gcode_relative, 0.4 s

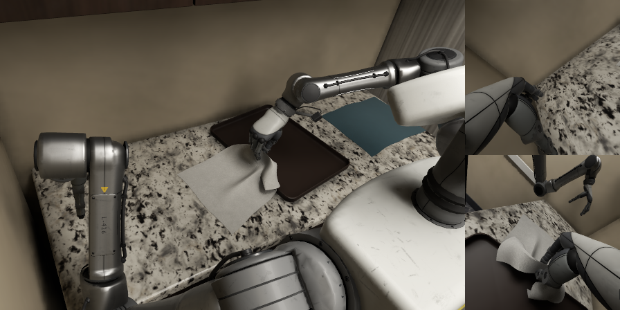R 565 -144 66, 8 2 -100, -15 99 1, 0, tips 17 43 133, 19 60 135, 7 48 68, -11 47 60. L 561 374 142, 0 0 -100, -100 0 0, 104, tips 9 10 133, 25 -112 135, 7 -113 135, -11 -113 131. Camera -47 414 766, 61 -45 -66, -51 -85 11

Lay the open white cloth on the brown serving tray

T1 G91 G1 X1.6 Y-8.8 Z-2.3 A0.0 B0.0 C0.0 S3.7
T1 M100 (thumb) -2.7 -23.5 7.2
T1 M100 (index) -4.0 21.5 7.3
T1 M100 (middle) 0.0 -1.6 10.8
T1 M100 (ring) 0.1 -2.7 8.9
T2 G91 G1 X-0.1 Y0.2 Z0.0
